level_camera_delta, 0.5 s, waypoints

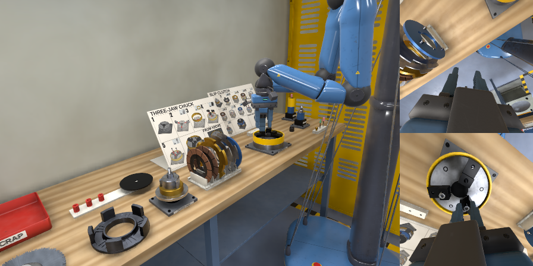R 298 422 1242, 0 100 0, -15 0 -99, 19. L 239 315 974, -1 100 0, 100 1 -5, 38. Base. Camera 533, -2 33 95, 100 7 0

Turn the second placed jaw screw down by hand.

R500502501500559500482 L500500500 B500500500
